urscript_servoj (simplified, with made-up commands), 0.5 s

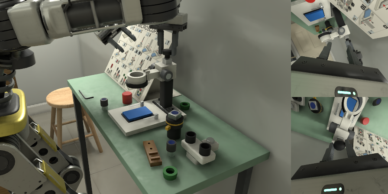R joints 99 26 -91 86 98 -93 -159, 485 -93 229, 1 0 -100, -63 77 0, 35. L joints 85 64 -98 131 -104 16 -34, 394 47 231, 35 -84 -41, 82 7 57, 50. Torso joints 402. Base. Camera 78 -847 484, 36 82 -44, 92 -40 -1
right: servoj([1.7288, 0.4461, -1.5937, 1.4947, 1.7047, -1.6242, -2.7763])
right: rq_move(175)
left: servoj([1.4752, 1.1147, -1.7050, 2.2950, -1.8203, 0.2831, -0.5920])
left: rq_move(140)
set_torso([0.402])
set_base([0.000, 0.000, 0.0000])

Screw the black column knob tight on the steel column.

right: servoj([1.7305, 0.4464, -1.6168, 1.5024, 1.7073, -1.6038, -2.0604])
right: rq_move(255)
left: servoj([1.4566, 1.1129, -1.7100, 2.2906, -1.8451, 0.2717, -0.5875])
set_torso([0.409])
set_base([0.000, 0.000, -0.0002])
